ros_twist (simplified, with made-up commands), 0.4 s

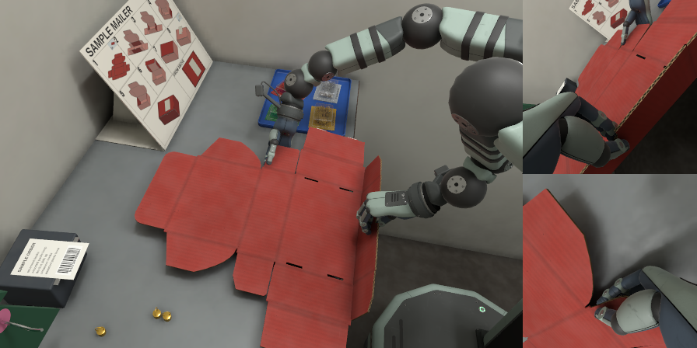R 622 -141 803, 7 99 -15, 13 -15 -98, 0, tips 12 34 103, 18 45 104, 2 43 105, -11 43 103. L 388 -1 822, 17 0 -99, -99 2 -17, 1, tips 12 -26 104, 17 -38 104, 4 -40 104, -10 -39 102. Base. Camera 508 538 1504, 13 -67 -73, -98 -21 2

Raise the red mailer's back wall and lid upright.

right_twist: {linear: {x: 0.001, y: 0.000, z: 0.002}, angular: {x: 0.00, y: -0.01, z: 0.00}}
right_gripper: {position: 0.000}
right_thumb: {thumb_x: 0.000, thumb_y: 0.000, thumb_z: 0.000}
right_index: {index_x: 0.000, index_y: -0.003, index_z: 0.001}
right_middle: {middle_x: 0.001, middle_y: 0.002, middle_z: 0.003}
right_ring: {ring_x: 0.000, ring_y: 0.000, ring_z: 0.000}
left_twist: {linear: {x: 0.019, y: 0.000, z: 0.092}, angular: {x: 0.03, y: 0.15, z: -0.41}}
left_gripper: {position: 0.004}
left_thumb: {thumb_x: -0.001, thumb_y: 0.010, thumb_z: 0.000}
left_index: {index_x: 0.000, index_y: -0.013, index_z: 0.002}
left_middle: {middle_x: 0.000, middle_y: -0.010, middle_z: 0.000}
left_ring: {ring_x: 0.000, ring_y: -0.010, ring_z: 0.000}
cmd_vel: {linear: {x: 0.000, y: 0.000}, angular: {z: 0.000}}
